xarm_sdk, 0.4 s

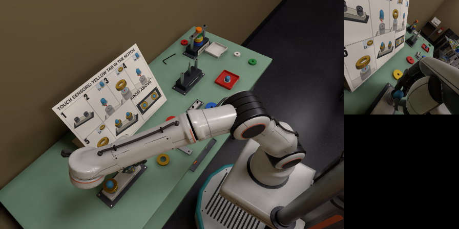R 495 345 931, 0 -1 -100, 11 -99 1, 15, tips 21 45 176, 34 84 178, 8 80 177, -14 61 80, -31 59 73. Camera 134 556 1749, 35 -47 -81, -82 -57 -2
arm.set_servo_cartesian([495.2, 345.5, 931.4, 179.6, 0.0, 6.1])
arm.set_gripper_position(96)
arm.move_thumb(20.9, 45.1, 176.1)
arm.move_index(33.8, 84.0, 177.9)
arm.move_middle(8.3, 79.5, 177.3)
arm.move_ring(-14.1, 61.2, 79.8)
arm.move_little(-31.4, 59.3, 72.6)

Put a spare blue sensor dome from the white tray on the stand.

arm.set_servo_cartesian([495.5, 345.4, 930.6, 179.6, -0.1, 6.1])
arm.set_gripper_position(150)
arm.move_thumb(20.8, 40.2, 176.1)
arm.move_index(33.8, 89.5, 177.9)
arm.move_middle(8.3, 86.3, 177.1)
arm.move_ring(-14.4, 60.8, 80.3)
arm.move_little(-31.1, 58.8, 73.6)
